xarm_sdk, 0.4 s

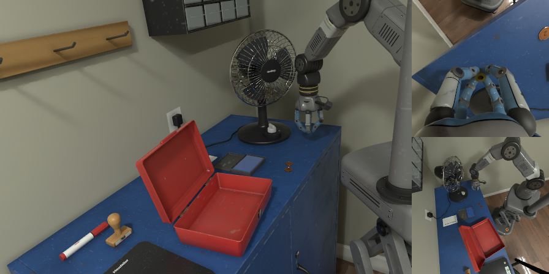R 445 90 64, 0 0 -100, 50 86 0, 10, tips 0 -11 123, 12 0 123, 0 12 123, -11 0 123. Camera -507 555 523, 91 -10 -40, -17 -98 -13
arm.set_servo_cartesian([444.8, 90.2, 63.5, 179.9, -0.3, 149.8])
arm.set_gripper_position(65)
arm.move_thumb(0.0, -11.4, 122.7)
arm.move_index(11.6, 0.0, 123.0)
arm.move_middle(0.0, 11.7, 123.1)
arm.move_ring(-11.4, 0.0, 123.1)

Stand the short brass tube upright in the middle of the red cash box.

arm.set_servo_cartesian([445.2, 90.2, 86.3, 180.0, -0.4, 149.8])
arm.set_gripper_position(0)
arm.move_thumb(0.0, -0.7, 116.8)
arm.move_index(-4.4, 0.0, 113.7)
arm.move_middle(0.0, -4.7, 113.4)
arm.move_ring(4.7, 0.0, 113.8)
